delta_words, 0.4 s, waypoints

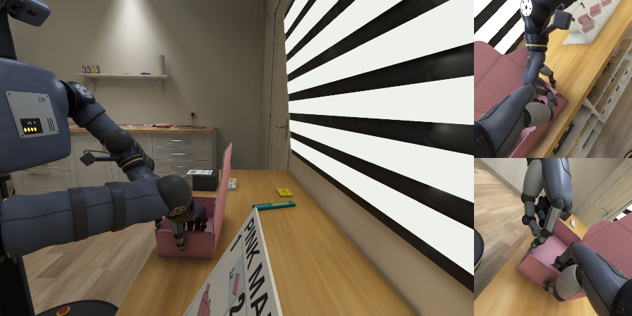R -129 328 509, 0 99 17, 1 -17 99, 6, tips 16 24 124, 20 45 124, 5 44 124, -12 52 121, -28 60 109. L -231 288 543, 0 100 0, -91 0 41, 0, tips 33 -78 95, 24 -87 126, 5 -40 64, -10 -38 59, -22 -38 54. Base. Camera 376, 0 22 98, 100 -2 0

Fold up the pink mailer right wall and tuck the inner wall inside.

R right 4 down 1 tipaway 0 close 5t504539484i497481489m501491494r501496498l500499500 L right 5 up 20 away 3 ccw 2 tipright 1t500500500i504482496m500500500r500500500l500500500
